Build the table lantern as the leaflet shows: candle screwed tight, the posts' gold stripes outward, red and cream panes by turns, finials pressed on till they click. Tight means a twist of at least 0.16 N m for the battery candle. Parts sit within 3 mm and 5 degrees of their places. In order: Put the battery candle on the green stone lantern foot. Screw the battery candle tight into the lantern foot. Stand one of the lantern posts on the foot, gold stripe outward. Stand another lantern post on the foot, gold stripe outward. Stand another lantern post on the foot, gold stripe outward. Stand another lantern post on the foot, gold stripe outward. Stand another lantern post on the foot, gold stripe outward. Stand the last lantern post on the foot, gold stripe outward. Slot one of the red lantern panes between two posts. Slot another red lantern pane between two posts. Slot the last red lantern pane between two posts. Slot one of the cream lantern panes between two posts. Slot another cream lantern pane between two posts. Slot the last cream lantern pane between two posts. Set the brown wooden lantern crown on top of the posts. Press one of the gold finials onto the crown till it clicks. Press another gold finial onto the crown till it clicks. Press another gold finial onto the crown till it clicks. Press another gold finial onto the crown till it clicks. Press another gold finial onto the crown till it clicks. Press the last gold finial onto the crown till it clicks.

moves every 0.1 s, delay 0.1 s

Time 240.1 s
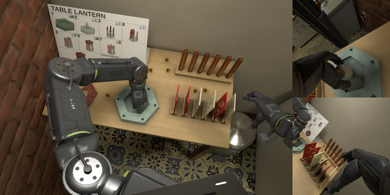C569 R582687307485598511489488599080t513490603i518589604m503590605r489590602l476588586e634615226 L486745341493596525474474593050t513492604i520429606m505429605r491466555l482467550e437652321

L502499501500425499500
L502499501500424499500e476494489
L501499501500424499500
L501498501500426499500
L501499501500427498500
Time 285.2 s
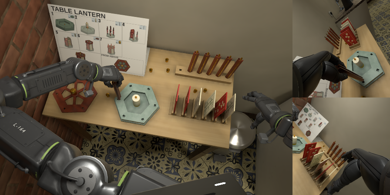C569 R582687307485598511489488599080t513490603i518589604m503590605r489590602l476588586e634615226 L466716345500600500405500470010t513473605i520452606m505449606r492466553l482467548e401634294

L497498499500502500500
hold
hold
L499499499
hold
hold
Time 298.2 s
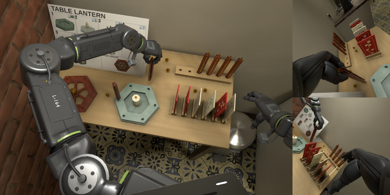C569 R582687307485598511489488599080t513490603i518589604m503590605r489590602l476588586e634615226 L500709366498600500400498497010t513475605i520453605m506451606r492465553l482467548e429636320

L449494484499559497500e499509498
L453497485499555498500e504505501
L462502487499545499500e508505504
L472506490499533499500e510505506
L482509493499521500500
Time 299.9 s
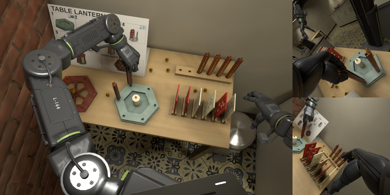C569 R582687307485598511489488599080t513490603i518589604m503590605r489590602l476588586e634615226 L481712361500600500426500567010t513475605i520453605m506451606r492465553l482467548e430640321

hold
hold
L501499498
L501500497
L501500496500501500500
L501500496
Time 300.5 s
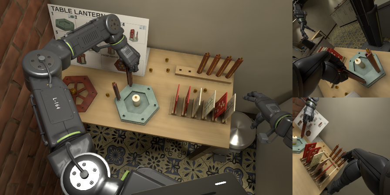C569 R582687307485598511489488599080t513490603i518589604m503590605r489590602l476588586e634615226 L481712360500600500426500567010t513475605i520453605m506451606r492465553l482467548e430640321

hold
hold
L500499498
hold
hold
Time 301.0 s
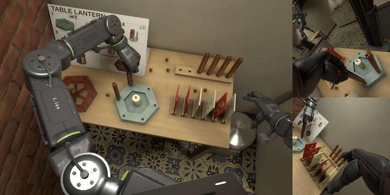C569 R582687307485598511489488599080t513490603i518589604m503590605r489590602l476588586e634615226 L482712360500600500426500568010t513475605i520453605m506451606r492465553l482467548e430640321

hold
L500500498
L500501498
L500502498
L500502499
L500503499
L500504499
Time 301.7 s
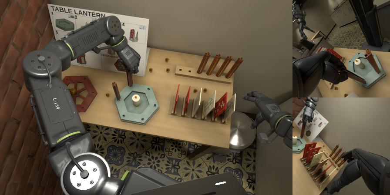C569 R582687307485598511489488599080t513490603i518589604m503590605r489590602l476588586e634615226 L481713360500600500426500568010t513475605i520453605m506451606r492465553l482467548e430640321

L499505499
L499506499
L498507499
L498507499
L498507499
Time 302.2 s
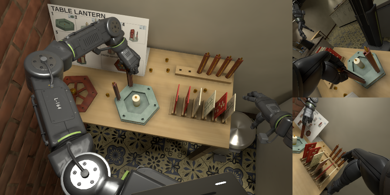C569 R582687307485598511489488599080t513490603i518589604m503590605r489590602l476588586e634615226 L481715360500600500426500568010t513475605i520453605m506451606r492465553l482467548e430641321

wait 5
Lt500498500i500501500m500502499
Lt500500501i500499500m500500501
Lt500501500m500499500
Lt500501500i500498500m500498500
Lt500502499i500497500m500497499
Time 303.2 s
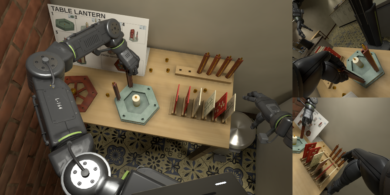C569 R582687307485598511489488599080t513490603i518589604m503590605r489590602l476588586e634615226 L481717360500600500426500568012t513476605i520452605m506450606r492465553l482467548e431642321

Lt500503500i500497500m500497500
Lt500507499i500489500m500490499r500500501l500500501
Li500489500
Lt500503500r500500502
Ll500500501
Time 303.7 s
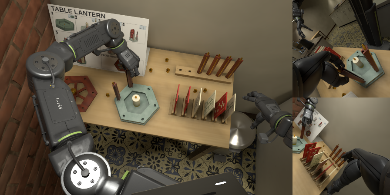C569 R582687307485598511489488599080t513490603i518589604m503590605r489590602l476588586e634615226 L481717360500600500426500568030t513483604i520441605m506440605r492465554l482467549e431642321

hold
Lr500501501
Ll501500501
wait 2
L500493499
L500485499
L502474499500499500500
L505465500500497500500
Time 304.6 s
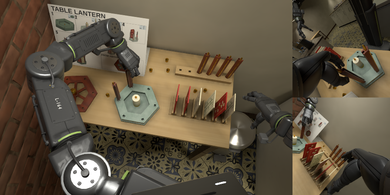C569 R582687307485598510489488599080t513490603i518589604m503590605r489590602l476588586e634615226 L481715360500600500427500568030t513482605i520440605m506439605r492466556l482467550e430641320

L516462503500489500500
L530463507500481500500
L547470511500469500500e507487506
L562477515500461500500e514489509
L573485517500455500500e521491512
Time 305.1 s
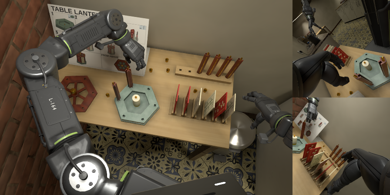C569 R582687307485598511489488599080t513490603i518589604m503590605r489590602l476588586e634615226 L488703362500600500416500555030t513482605i520440605m506439605r492466556l482467550e429637320

L580490517500454499500e531490516
L583495517501455499500
L584498516501457498500
L585500515501458498500
L585501515502458498500e571476517
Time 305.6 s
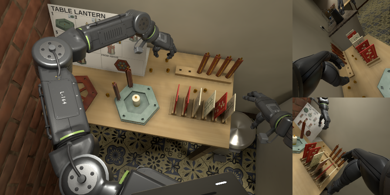C569 R582687307485598511489488599080t513490603i518589604m503590605r489590602l476588586e634615226 L520700369498600499400498494030t513482605i520440605m506439605r492466556l482467550e445631328

L585500516502457499500e583473513
L583500516502457499500e588480507
L576502514502460499500e583496501
L566504512503465499500e573509496
L548507508503474499500
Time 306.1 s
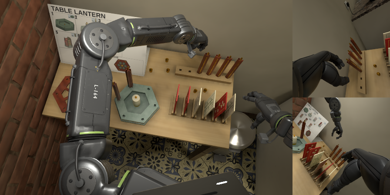C569 R582687307485598511489488599080t513490603i518589604m503590605r489590602l476588586e634615226 L551701375499600498418498442030t513482605i520440605m506439605r492466556l482467550e475626330

L531509505502482499500
L516507503
hold
hold
hold
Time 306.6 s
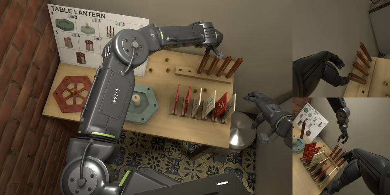C569 R582687307485598511489488599080t513490603i518589604m503590605r489590602l476588586e634615226 L562703377500600499431499427030t513482605i520440605m506439605r492466556l482467550e484629329

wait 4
L498500499
hold
hold
L497505500
L497511500
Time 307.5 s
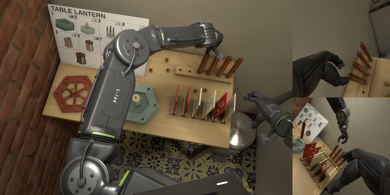C569 R582687307485598511489488599080t513490603i518589604m503590605r489590602l476588586e634615226 L562704377500600499431500427030t513482605i520440605m506439605r492466556l482467550e484630329

L497521501
L498529501
L498534500
L499533500
L498527499
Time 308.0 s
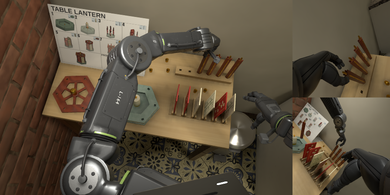C569 R582687307485598511489488599080t513490603i518589604m503590605r489590602l476588586e634615226 L562713378500600499431499427030t513482605i520440605m506439605r492466556l482467550e486635328

L498519499
L499511498
hold
hold
L499500499t500495499i500502500m499502500
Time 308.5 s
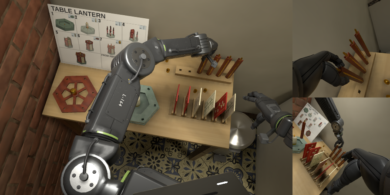C569 R582687307485598511489488599080t513490603i518589604m503590605r489590602l476588586e634615226 L562720378500600499431499427030t513482605i520440605m506439605r492466556l482467550e488641327

Lt500493499i500504500m499504500
Li500504500m500504500
Lt500496500i500504500m500504500
Lt500497500i500505500m500504500
Lm500504500
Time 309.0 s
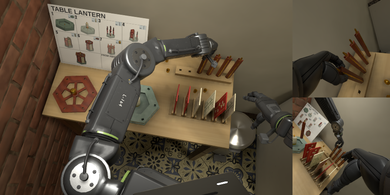C569 R582687307485598511489488599080t513490603i518589604m503590605r489590602l476588586e634615226 L562720378500600499431500427017t513475604i520445605m505445605r492466556l482467550e488641327

Lt500497500i500505500m500504500
Lt500497500i500505500m500504500
Lt500497500i500505500m500504500
Lt500501500i500500499m500504500
Li500499499m500504500
